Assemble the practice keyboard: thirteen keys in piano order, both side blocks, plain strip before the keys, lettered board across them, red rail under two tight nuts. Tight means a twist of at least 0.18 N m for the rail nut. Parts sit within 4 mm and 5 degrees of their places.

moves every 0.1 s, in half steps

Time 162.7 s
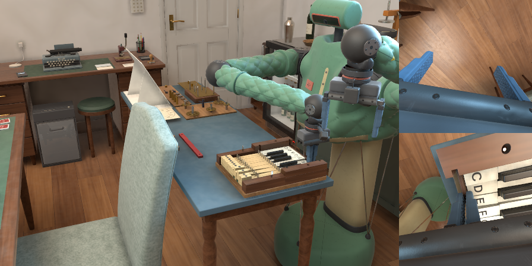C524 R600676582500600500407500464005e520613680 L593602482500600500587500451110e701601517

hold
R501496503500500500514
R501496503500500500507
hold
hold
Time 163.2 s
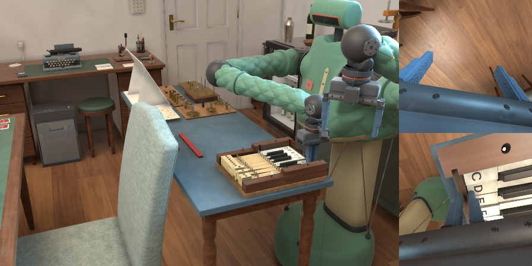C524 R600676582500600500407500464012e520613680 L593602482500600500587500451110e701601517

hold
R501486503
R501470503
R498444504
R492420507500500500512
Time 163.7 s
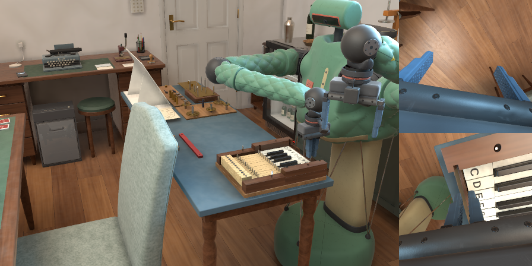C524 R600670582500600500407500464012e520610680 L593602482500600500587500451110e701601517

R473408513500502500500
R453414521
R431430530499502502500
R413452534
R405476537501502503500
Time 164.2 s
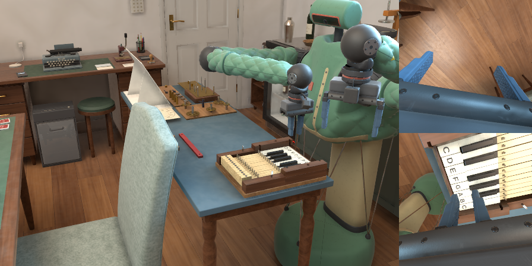C524 R582649589499600499406499466024e513600693 L592602482500600500587500451110e701601517

R404490539501504503500
R400494541
R400496541499502502500
R400498541499504502500
R399498540
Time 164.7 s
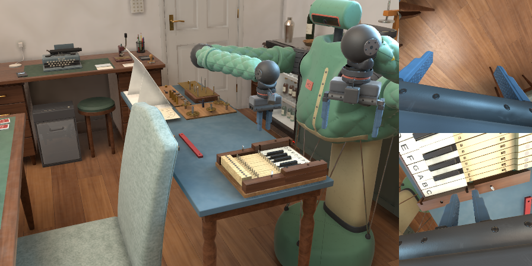C524 R558649599498600499405498469024e503601713 L593602482500600500587500451110e701602517

R399498539499502502500
R401496539499504502500
R400496541501504503500
R400496541
R402498538499502502500
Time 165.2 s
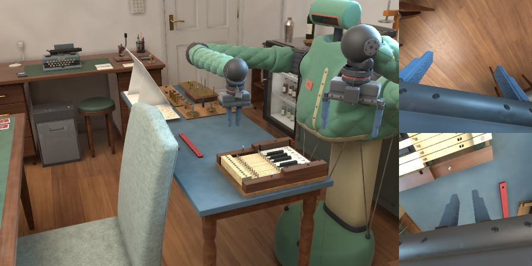C524 R530649610497600499404497471024e497603732 L593602482500600500587500451110e701602517

R399498539499504502500
R401496539499504502500
R403496540
R401496539499502502500
R399498540500504504500
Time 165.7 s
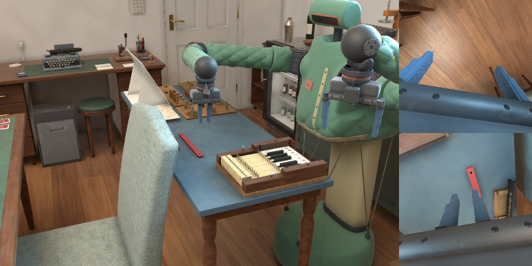C524 R499649621496600498404495474024e494605747 L593602482500600500587500451110e701602517

R401498539
R399496540499502502500
R401498539499504502500
R400500541
R412506536499502502500
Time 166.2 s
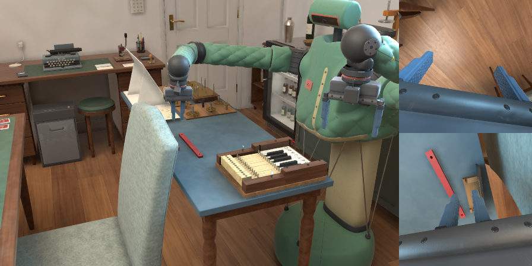C524 R472649632494600499403494477024e493606757 L593602482500600500587500451110e702602517

R423514532499502502500
R452528520
R478544511
R495564504
R499574502499502502500
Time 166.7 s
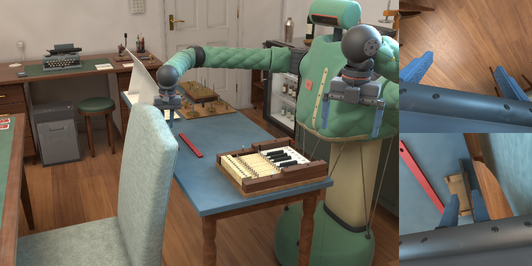C524 R463660635494600499403494477024e493612761 L593602482500600500587500451110e702602517

R501562503
R503540504
R504518502
hold
R501496503
hold
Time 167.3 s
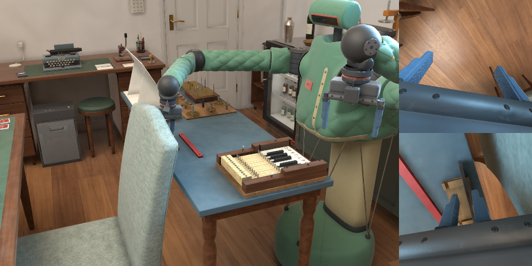C524 R463670635493600498403493478024e493618761 L593602482500600500587500451110e702602517

hold
R501502503
R501510503
R499518502
R499520502
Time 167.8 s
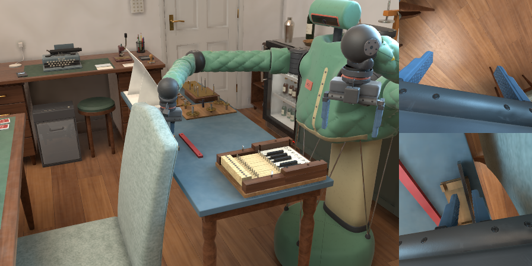C524 R463673635493600498403493478024e493619761 L593602482500600500587500451110e702602517

R500518500
R502514501
R501506503
hold
R501496503500500500476
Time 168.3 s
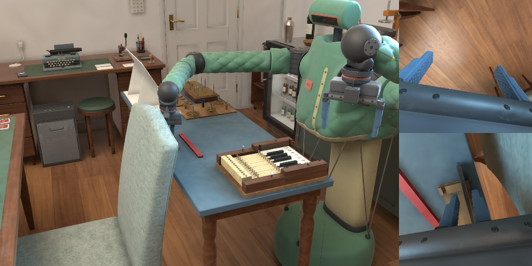C524 R462676635493600498403493478024e493621761 L593602482500600500587500451110e702602517

hold
hold
hold
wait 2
R501486503
R501468503
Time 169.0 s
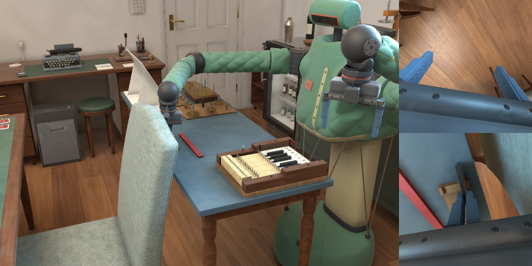C524 R462676635493600498403493478005e493620761 L593602482500600500587500451110e702602517

R502440501
R504418502e502462483
R503408504e503452481
R504408502e503458477
R517424493
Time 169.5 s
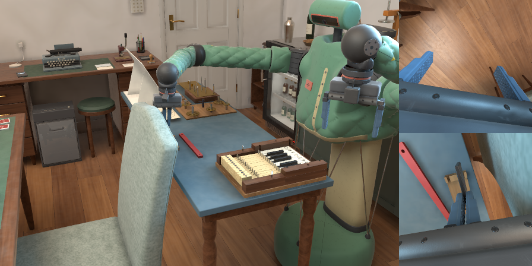C524 R463655635493600498403493478005e493609760 L593602482500600500587500451110e702602517

R536444482501498503500
R561464468500496504500
R581476456
R590488452498498504500
R593494451498496504500
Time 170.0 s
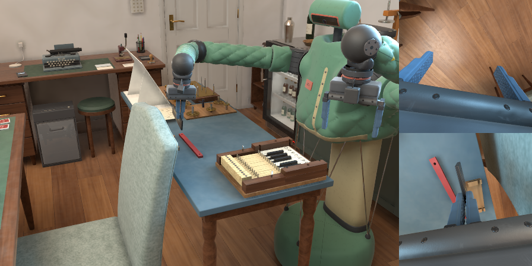C524 R480646625490600498403490476005e494604753 L593602482500600500587500451110e702602517

R593496449498496504500
R591496450498496504500
R593498451497496505500
R593498451497496505500
R590496452500498504500
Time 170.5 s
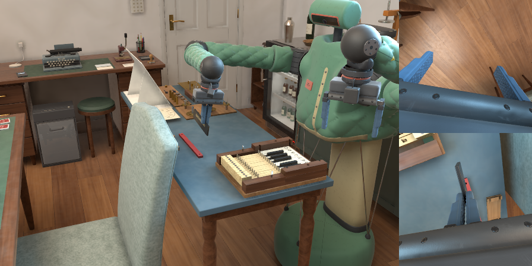C524 R505646610486599496405485473005e496602738 L593602482500600500587500451110e701602517

R590496452500498504500
R590496452498496504500
R593496451496496503500
R593496451498496504500
R593496451498496504500
